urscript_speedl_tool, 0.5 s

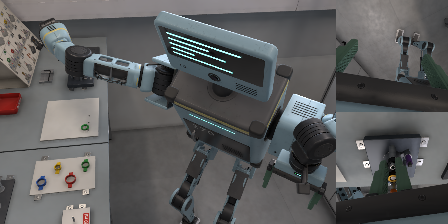R -452 862 1286, 21 98 4, -33 3 94, 14. L 340 707 484, 0 100 0, -85 0 53, 110. Base. Camera 951, 2 66 75, 100 -3 0

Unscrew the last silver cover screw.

speedl(in_tool([-0.001, 0.005, 0.002, 0.00, 0.00, 1.00]), a=5) # right
rq_move(255) # right
speedl(in_tool([0.000, 0.000, 0.000, 0.00, 0.00, 0.00]), a=5) # left
rq_move(0) # left
set_base([0.000, 0.000, 0.000])
